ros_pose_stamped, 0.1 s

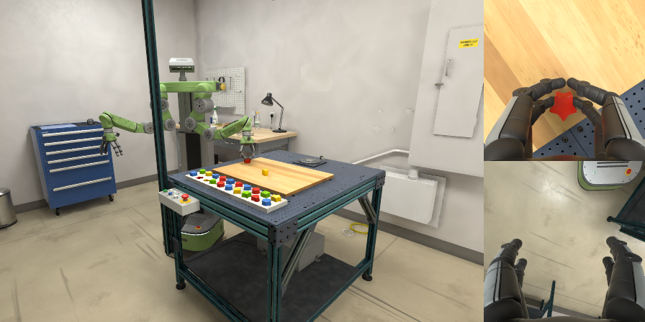R 451 -364 89, 0 0 -100, 0 100 0, 126, tips 18 -74 147, 18 74 147, -18 74 147, -18 -74 147. L 194 577 65, 31 16 -94, 47 -88 1, 1, tips 18 11 143, 18 -6 141, -18 -21 146, -18 20 146. Base. Camera 1911 1185 523, -90 -34 -25, -35 94 -1
right_pose: {position: {x: 0.4509, y: -0.3642, z: 0.0892}, orientation: {x: 0.000, y: -1.000, z: 0.000, w: 0.001}}
right_gripper: {position: 0.1261}
right_thumb: {thumb_x: 0.0184, thumb_y: -0.0738, thumb_z: 0.1467}
right_index: {index_x: 0.0184, index_y: 0.0737, index_z: 0.1467}
right_middle: {middle_x: -0.0184, middle_y: 0.0737, middle_z: 0.1467}
right_ring: {ring_x: -0.0184, ring_y: -0.0737, ring_z: 0.1467}
left_pose: {position: {x: 0.1942, y: 0.5767, z: 0.0652}, orientation: {x: -0.956, y: -0.238, z: -0.170, w: 0.039}}
left_gripper: {position: 0.0006}
left_thumb: {thumb_x: 0.0184, thumb_y: 0.0108, thumb_z: 0.1425}
left_index: {index_x: 0.0184, index_y: -0.0058, index_z: 0.1412}
left_middle: {middle_x: -0.0184, middle_y: -0.0213, middle_z: 0.1460}
left_ring: {ring_x: -0.0184, ring_y: 0.0195, ring_z: 0.1463}
base: {forward: 0.0000, left: 0.0000, turn_left: 0.000}

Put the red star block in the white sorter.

right_pose: {position: {x: 0.4507, y: -0.3644, z: 0.0892}, orientation: {x: 0.000, y: -1.000, z: 0.000, w: 0.001}}
left_pose: {position: {x: 0.2001, y: 0.5766, z: 0.0836}, orientation: {x: -0.955, y: -0.242, z: -0.169, w: 0.040}}
left_gripper: {position: 0.0004}
left_thumb: {thumb_x: 0.0184, thumb_y: 0.0107, thumb_z: 0.1425}
left_index: {index_x: 0.0184, index_y: -0.0057, index_z: 0.1412}
left_middle: {middle_x: -0.0184, middle_y: -0.0059, middle_z: 0.1403}
left_ring: {ring_x: -0.0184, ring_y: 0.0032, ring_z: 0.1401}
base: {forward: 0.0001, left: 0.0000, turn_left: 0.000}
